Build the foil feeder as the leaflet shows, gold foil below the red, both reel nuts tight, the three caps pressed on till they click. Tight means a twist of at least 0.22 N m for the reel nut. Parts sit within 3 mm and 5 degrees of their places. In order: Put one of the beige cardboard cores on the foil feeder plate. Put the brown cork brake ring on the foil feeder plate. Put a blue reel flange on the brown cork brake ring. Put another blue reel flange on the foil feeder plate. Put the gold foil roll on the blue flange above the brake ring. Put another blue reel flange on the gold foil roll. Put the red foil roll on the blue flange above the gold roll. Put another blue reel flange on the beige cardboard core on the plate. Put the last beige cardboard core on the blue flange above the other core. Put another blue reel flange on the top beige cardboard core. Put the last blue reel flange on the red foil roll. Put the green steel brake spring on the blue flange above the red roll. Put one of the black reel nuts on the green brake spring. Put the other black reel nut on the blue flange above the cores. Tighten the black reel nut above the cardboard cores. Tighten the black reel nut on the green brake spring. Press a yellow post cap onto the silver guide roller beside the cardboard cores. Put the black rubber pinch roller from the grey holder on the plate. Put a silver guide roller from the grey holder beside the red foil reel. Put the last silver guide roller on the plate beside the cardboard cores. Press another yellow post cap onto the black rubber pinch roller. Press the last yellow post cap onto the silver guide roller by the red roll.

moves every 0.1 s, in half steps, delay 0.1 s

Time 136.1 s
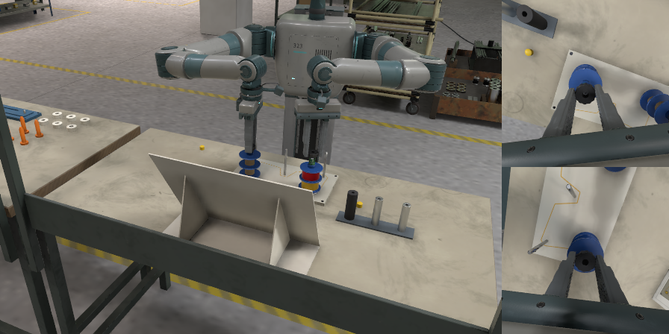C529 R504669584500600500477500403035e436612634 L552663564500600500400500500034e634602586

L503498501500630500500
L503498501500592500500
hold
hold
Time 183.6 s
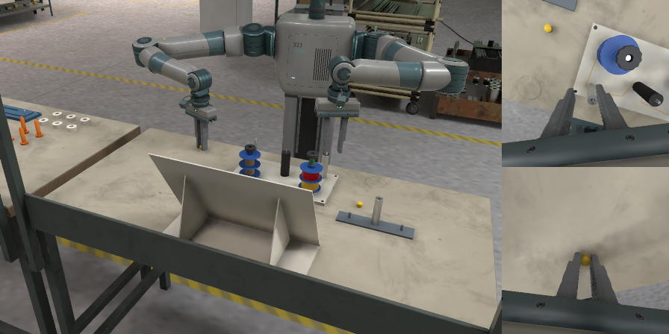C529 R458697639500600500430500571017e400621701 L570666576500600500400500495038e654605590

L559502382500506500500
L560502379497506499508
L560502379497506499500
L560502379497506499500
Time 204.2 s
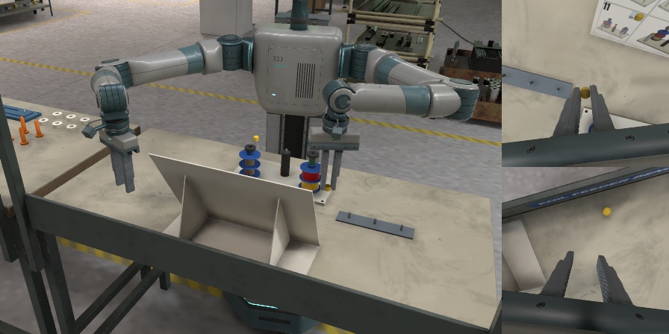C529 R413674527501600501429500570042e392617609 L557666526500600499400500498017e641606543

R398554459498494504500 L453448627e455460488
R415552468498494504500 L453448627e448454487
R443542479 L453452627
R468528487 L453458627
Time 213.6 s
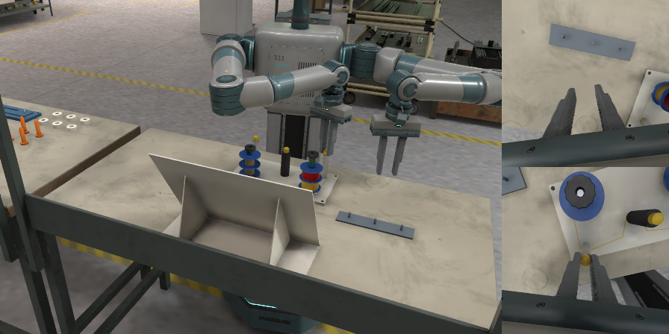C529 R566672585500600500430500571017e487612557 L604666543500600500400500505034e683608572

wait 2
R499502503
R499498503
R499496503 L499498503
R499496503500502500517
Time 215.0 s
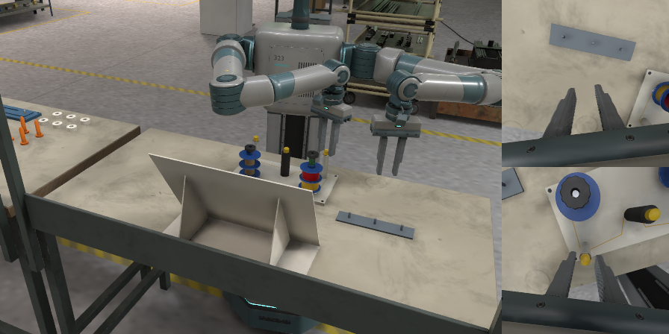C529 R566671585500600500434500575034e487611557 L604666543500600500400500505034e683608572

R467418515e476436503
R449410524500500500536e456404508
R432410530e440400513
R424412533
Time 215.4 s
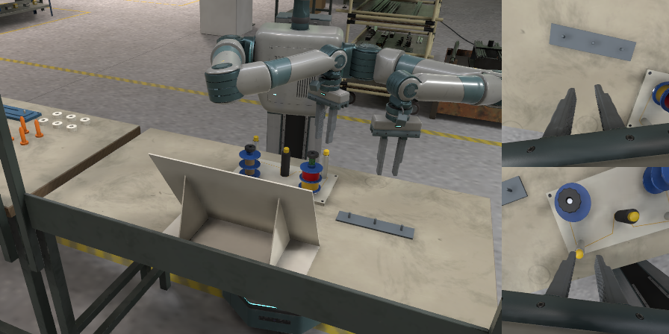C529 R562659587500600500434500575039e483601557 L604666543500600500400500505034e683608572

R424420533
R431430528
R448450522
R467468515
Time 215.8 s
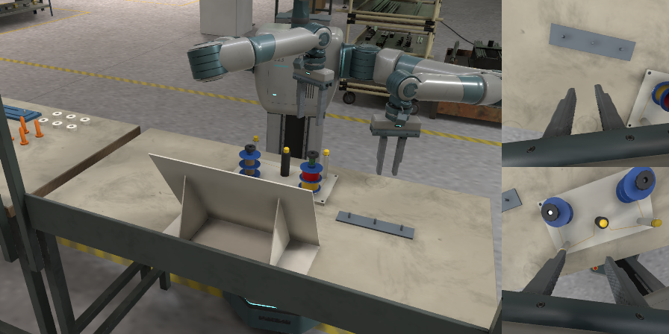C529 R549644592501600500434501575070e472588560 L604666543500600500400500505034e683608572

R483484510
hold
hold
hold
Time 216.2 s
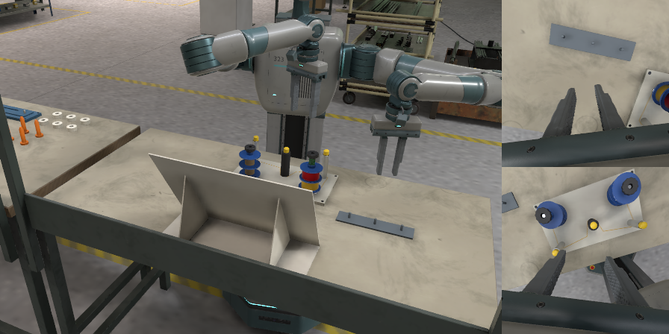C529 R546641594500600500434500575070e469585561 L604666543500600500400500505034e683608572

hold
hold
hold
hold
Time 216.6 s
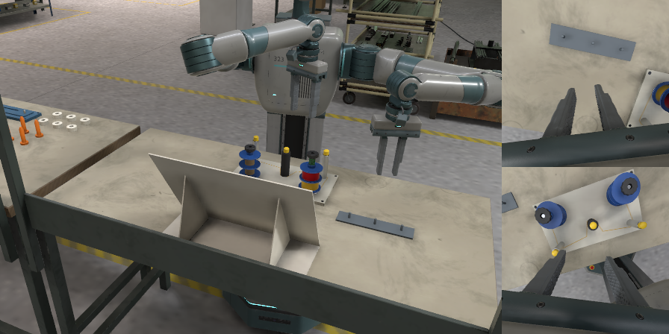C529 R545640594500600500434500575070e469585561 L604666543500600500400500505034e683608572

hold
hold
hold
hold
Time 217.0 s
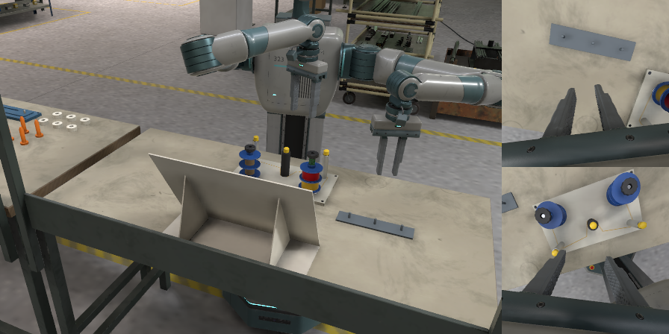C529 R545640594500600500434500575070e469585561 L604666543500600500400500505034e683608572

done
